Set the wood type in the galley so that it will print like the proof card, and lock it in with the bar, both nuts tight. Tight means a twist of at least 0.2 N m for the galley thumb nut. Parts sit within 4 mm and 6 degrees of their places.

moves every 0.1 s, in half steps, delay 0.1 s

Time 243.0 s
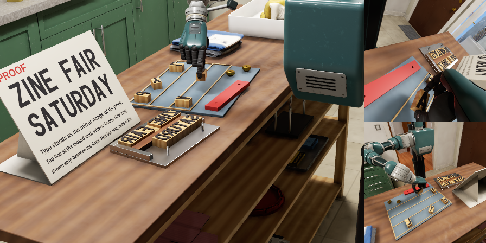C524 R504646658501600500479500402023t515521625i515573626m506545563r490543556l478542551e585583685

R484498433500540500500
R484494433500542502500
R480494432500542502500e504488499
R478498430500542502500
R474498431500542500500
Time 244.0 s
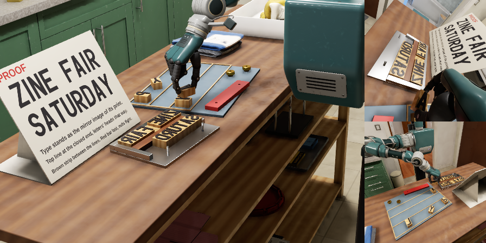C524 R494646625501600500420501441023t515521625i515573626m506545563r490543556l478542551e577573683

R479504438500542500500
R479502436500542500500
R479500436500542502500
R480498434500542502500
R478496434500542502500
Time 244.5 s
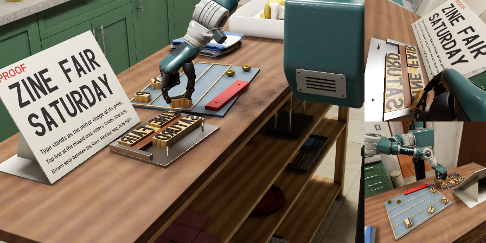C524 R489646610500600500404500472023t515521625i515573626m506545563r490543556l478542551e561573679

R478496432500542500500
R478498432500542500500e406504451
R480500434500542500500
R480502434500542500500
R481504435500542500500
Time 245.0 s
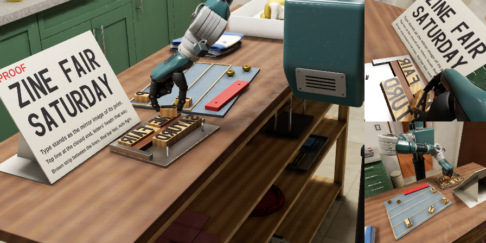C524 R483646593500600499400500508023t515521625i515573626m506545563r490543556l478542551e538575666

R480504434500542500500e417508421
R479504436502542500500
R479504436502540500500
R483504437500536500500
R489504446500532500500
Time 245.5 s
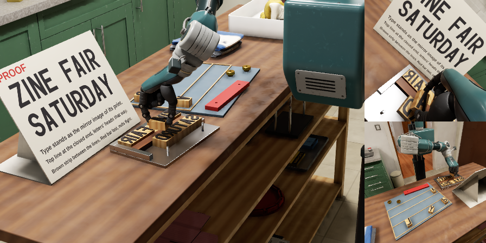C524 R478647577500600499409500542023t515521625i515573626m506545563r490543556l478542551e519578646

R493504456502526500500
R497502469502518500500
R496502479500512500500e486502470
R498508489
R499516496
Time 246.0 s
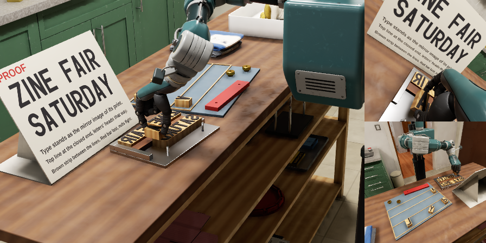C524 R477648570500600500417500556023t515521625i515573626m506545563r490543556l478542551e513580635

R500518500
R500514500
hold
hold
hold
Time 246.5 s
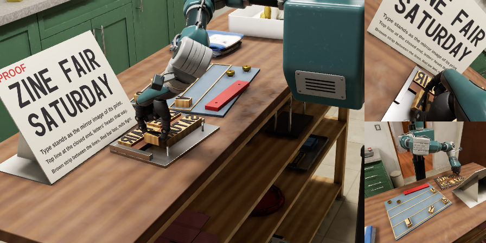C524 R476651570500600500417500555023t515521625i515573626m506545563r490543556l478542551e513582635

R502504498
R504508499
R504512501
R504514501500502502500
R502514500
R502514500
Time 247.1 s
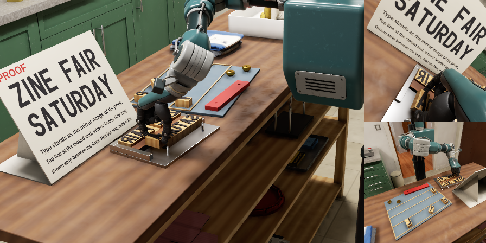C524 R477654571499600499417500556023t515521625i515573626m506545563r490543556l478542551e513583635

R502510498
R502508498
R502504500
hold
R502500502
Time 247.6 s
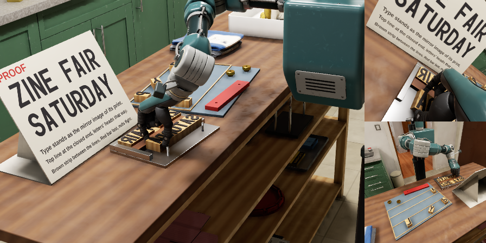C524 R477656571499600499417500556023t515521625i515573626m506545563r490543556l478542551e513585635

R502500502
hold
Rt501509498i501491498
Rt500503500i500497500
Rt500499500i500501500
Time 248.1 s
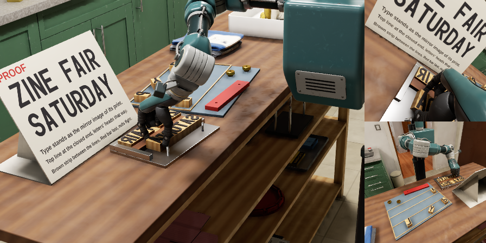C524 R477656572499600499417500556024t515520625i515573626m506545563r490543556l478542551e513585636

Rt500499500
Rt500499500i500502500
Rt500498500i500503500
Rt500496500i500505500m500499502r500499502l500499501
Ri500505500m500499505r501497503l501498504
Rt500498500m500500506r500499506l500499503
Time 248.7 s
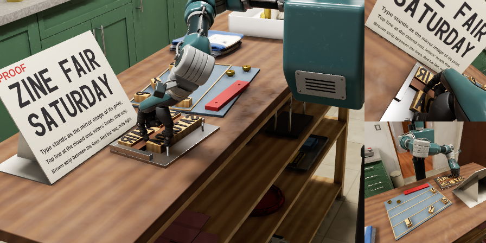C524 R477656572499600499417500556031t515516625i515578626m506544565r490541557l478541552e513585636

Rm500500506r500499504l501498505
R500500500m500500505l500500503
R498500502m500499505r500500502l500500503
R495500503r500500502l500500502
R495500503r500500502
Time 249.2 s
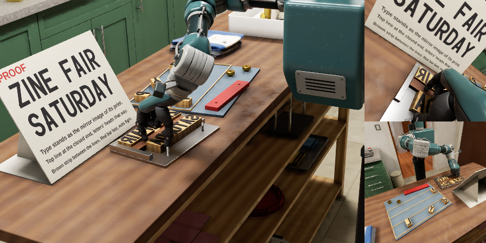C524 R477656572499600499417500556032t515515625i515580626m506544574r490540563l478540558e513585636

Rt500501500i500500499r500500502
Rr500500502l501500501
Rr500500502
hold
Ri500500501l500499501
Rt500501499
R500498498
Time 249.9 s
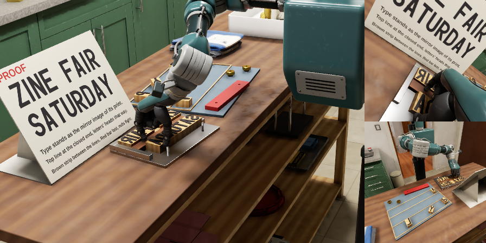C524 R476656572499600499417500556031t515515625i515579625m506544574r490540566l479539560e514585636

R500492498
R500482498500500498500e500484498
R500472498i500499500
R501468496
R502468498
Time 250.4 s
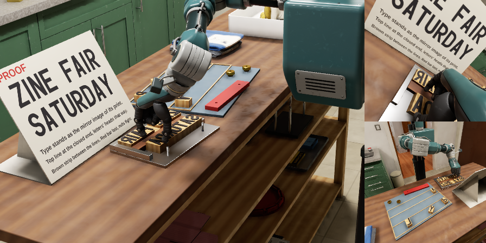C524 R476652572500600499417500556030t515516624i515578626m506544574r490540566l479539560e514581637

R503474503502498500500
R502484509500494500500
R501494515500488500500
R501496525500482500500
R501496533500476500500
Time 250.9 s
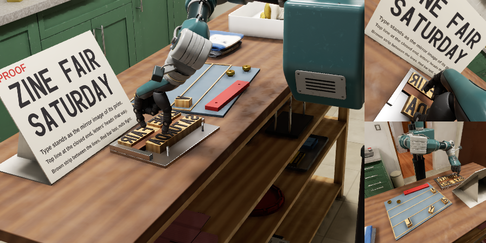C524 R476648575500600500414500551030t515516624i515578626m506544574r490540566l479539560e516579641

R499496541500470500500e538486559
R500496549500464500500
R501494553500462500500
R502496556500462500500
R500496557500460502500
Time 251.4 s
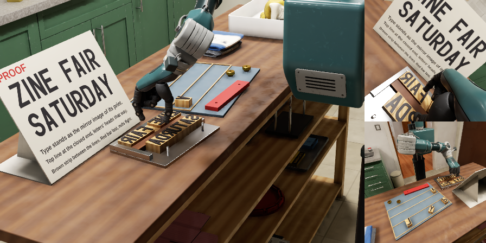C524 R476647587501600500403501525030t515516624i515578626m506544574r490540566l479539560e529576658

R496500556500460502500e568494562
R496500554500460500500
R497500553500460500500
R498500557500460500500
R499500559500460500500t500500501
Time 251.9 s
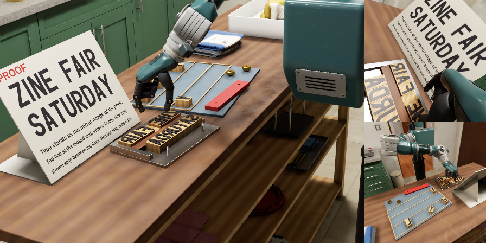C524 R475646601500600500400500490030t515516624i515578626m506544574r490540566l479539560e545575671

R500498557500460500500
R498498555500460500500
R498498555500462500500e541486517
R498500557500462500500
R497498559500460500500
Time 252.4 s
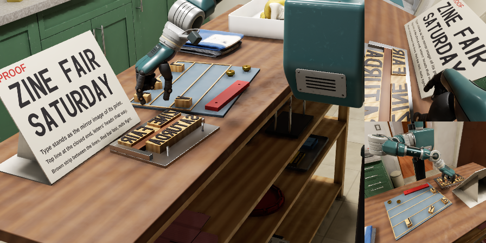C524 R474646616500600500409500458030t515516625i515578626m506544574r490540566l479539560e557572677

R500498557500460500500
R500498555500460500500
R501500553502458500500
R499500553502458500500
R499500553500458500500
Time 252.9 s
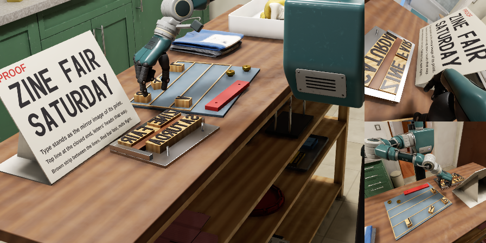C524 R474646631500600500429500429030t515516625i515578626m506544574r490540566l479539560e562581680

R499502553500460500500e494526499
R500504555500460500500t500499500i500501500
R498500555502460500500
R496498554500458500500
R494500554500460500500
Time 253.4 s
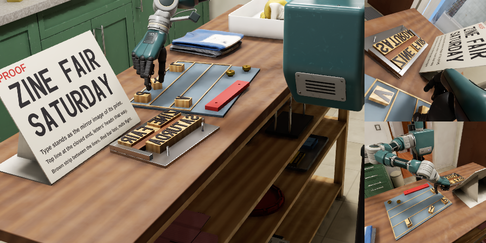C524 R473647646500600500458500409031t515515625i515578626m506544574r490540566l479539560e559587679

R496500554500460500500e460510485
R500498555502460500500
R503498554502460500500
R503506554502460500500
R501506553502460498500
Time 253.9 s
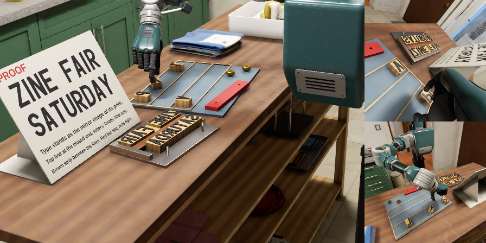C524 R472647660500600499491499400031t515515625i515579626m506544574r490540566l479539560e550589675

R500502549502462498500
R501500543502466500500
R500502537500472500500
R501504531500478498500
R502506521502484498500
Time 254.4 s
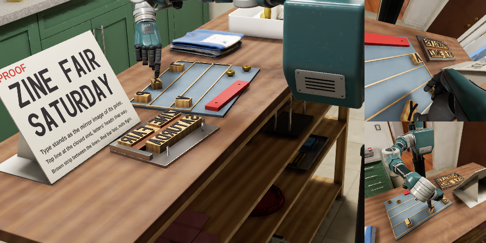C524 R472648672500600499520499402031t515515625i515579626m506544574r490540566l479539560e537591667

R502510509
R502518500502496500500
R503522497
R501518494
R501510494
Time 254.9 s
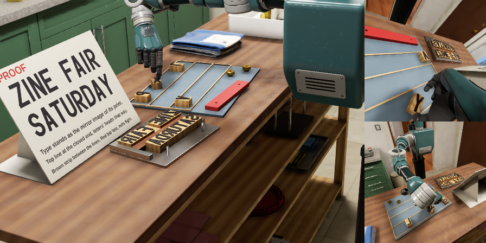C524 R472652675500600500526499404031t515515625i515579626m506544574r490540566l479539560e534594664

hold
R503500497
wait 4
R503498495
hold
hold
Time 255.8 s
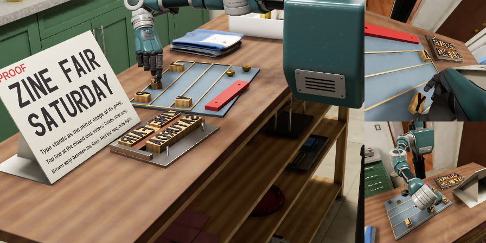C524 R472653674500600500526500403031t515515625i515579626m506544574r490540566l479539560e534594664

hold
R505502495
R505506495
R505510497
R502510498
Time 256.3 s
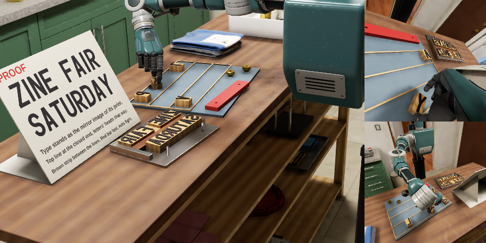C524 R472654674500600500526500403031t515515625i515579626m506544574r490540566l479539560e535595664

R501508496
R501508496
R503506497
R503506497
hold
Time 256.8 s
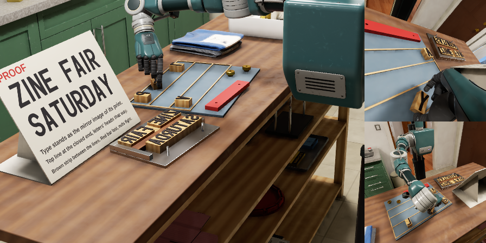C524 R472656675500600500526500403031t515515625i515579626m506544574r490540566l479539560e534596663

hold
R503498497
Rt500506500i500495500
hold
Ri500495500
Ri500495500
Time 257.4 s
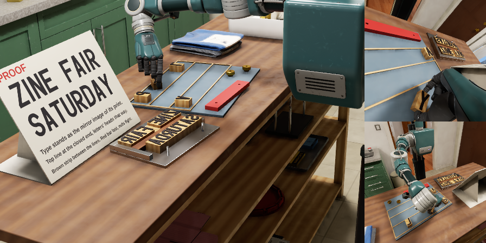C524 R472657675500600500526500403024t515520625i515573625m507544574r490540566l478539559e534596663

Rt500504499i500496499l500500499
Rt501509498i501492498m500500498r500500498l500501498
Rt501513497i501489498m500500497r500500497l501500497
Rm500500497r500500497l501501497
Rm500500497r500500497
Rt500511498i501488498m500500497r500500497l501500498
Rm500500497r500500497l500500498
hold
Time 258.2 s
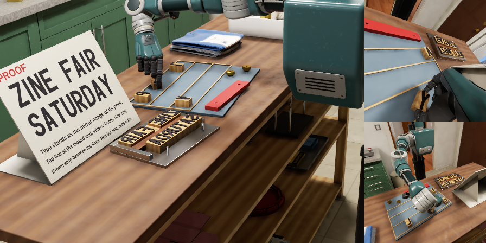C524 R472657675500600500526500403022t515522624i515574625m507544569r490540561l479540555e534596663

Ri502488498m500500497r500501497l500500498
hold
R503494497m500500497r500501498l500501498
R503488497
R503478497m500501498r500501499e498486498
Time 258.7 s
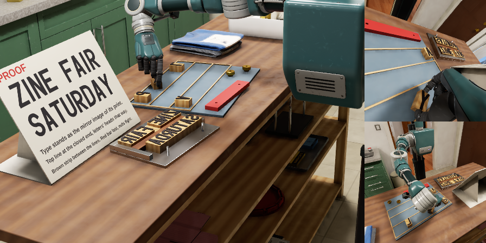C524 R472656675500600500526500403022t515522624i515574625m507544565r490541557l478541552e534596663

R503472497
R503464495m500501499r500501499l500501499
R504464493500502500500
R503472488500504500500
R503484484500508500500
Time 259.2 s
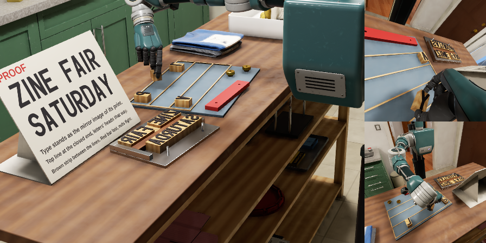C524 R472649674500600500525500403023t515522624i515574625m507545563r490542556l478542551e536591665

R504492474500514500500
R502494464500522500500
R502492451500528500500e543490530
R500488443500534500500
R503488437500536500500
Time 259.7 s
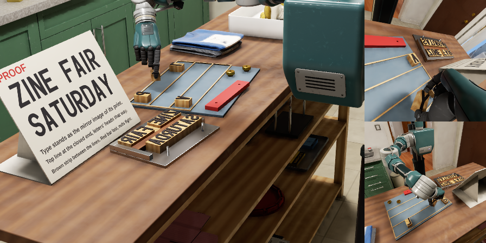C524 R472647665501600500506500400023t515522624i515574625m507545563r490542556l478542551e545589673

R501490437500538502500
R499494436500540502500
R498496436500542502500
R500498434498540500500
R501500437498540500500
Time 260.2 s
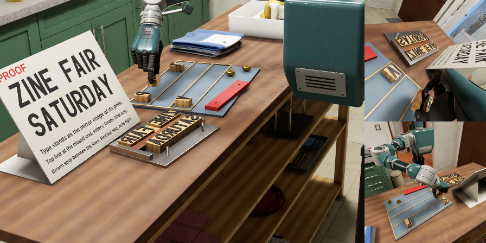C524 R472646650500600500472500404023t515522624i515574625m507545563r490542556l478542551e556588678

R501502437500540500500
R501502437500540502500
R504502435500540502500e514468503
R504500433500540500500
R504500433500540500500
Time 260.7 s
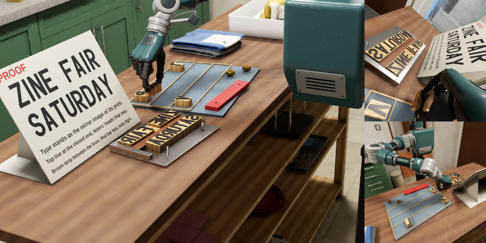C524 R473647634500600500441500420023t515522624i515574625m507545563r490542556l478542551e560582680

R502498435500540500500
R501500437500540500500
R502498435500540500500
R504496433500540500500
R504496433500540500500
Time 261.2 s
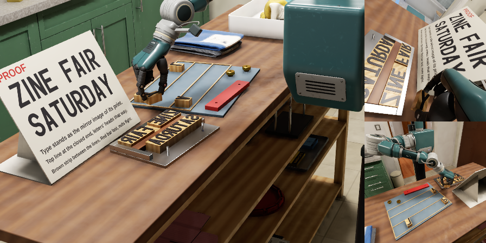C524 R473646618500600500417501444023t515522624i515574625m507545563r490542556l478542551e556570676

R504496435500540500500
R501498437500540500500
R498496436500542500500
R496496436500542500500
R498498436500540502500
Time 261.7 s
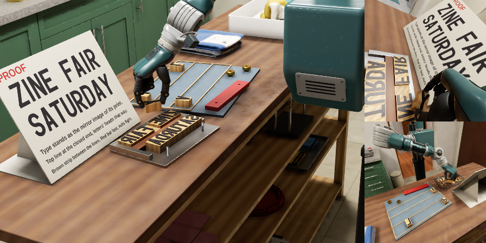C524 R473646603501600500403501476023t515522624i515574625m507545563r490542556l478542551e545565668

R501500437500540502500
R503500437500540500500
R502498435500540500500
R499500436500540500500
R499500438500540500500
